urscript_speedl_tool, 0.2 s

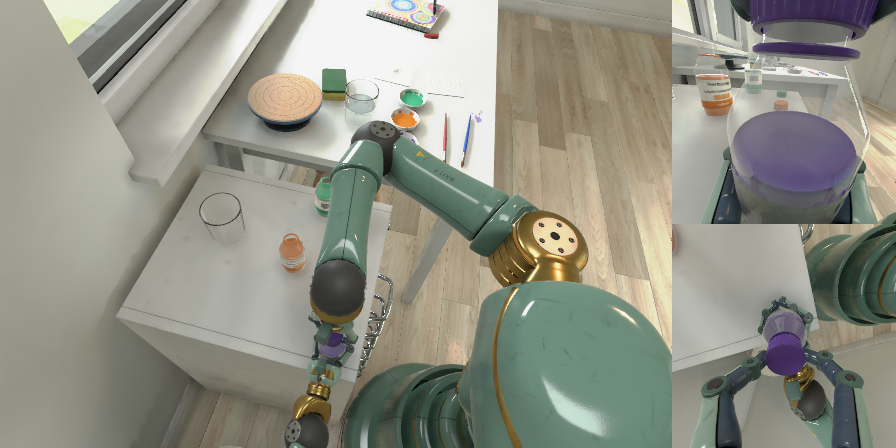R 21 587 183, 0 100 0, 88 0 -48, 22, tips 0 -16 95, 0 17 96. L 27 656 215, 25 0 97, 97 0 -25, 0, tips 0 11 92, 0 0 91. Camera 701, 4 83 55, 100 -4 0

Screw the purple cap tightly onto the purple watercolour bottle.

speedl(in_tool([0.001, 0.001, 0.001, -0.01, 0.00, 0.21]), a=5) # right
rq_move(234) # right
set_thumb([0.000, 0.000, 0.000]) # right
set_index([0.000, 0.000, 0.000]) # right
speedl(in_tool([0.000, 0.000, 0.000, 0.00, 0.00, 0.00]), a=5) # left
rq_move(255) # left
set_thumb([0.000, 0.000, 0.000]) # left
set_index([0.000, 0.000, 0.000]) # left
